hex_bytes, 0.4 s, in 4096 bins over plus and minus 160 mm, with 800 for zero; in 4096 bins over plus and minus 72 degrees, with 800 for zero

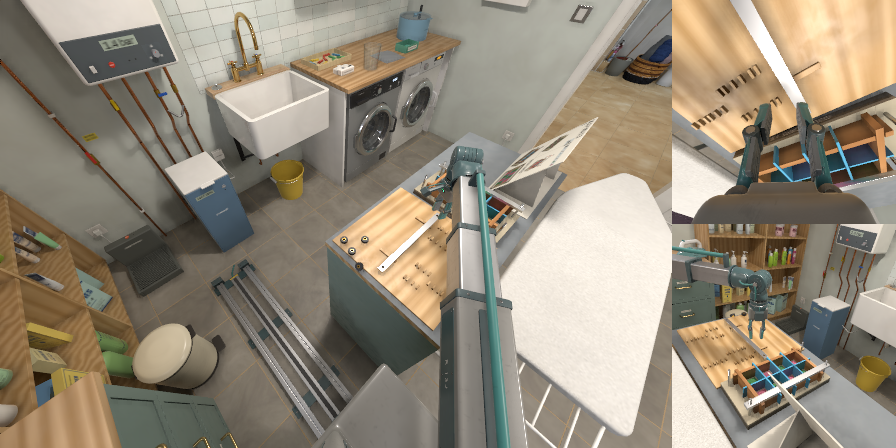R 374 667 579, 0 100 0, -27 0 96, 30. Base. Camera 1613, 0 79 62, 100 0 0

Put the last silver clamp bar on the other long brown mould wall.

BBA6E093E80380B5ECAEA800800800
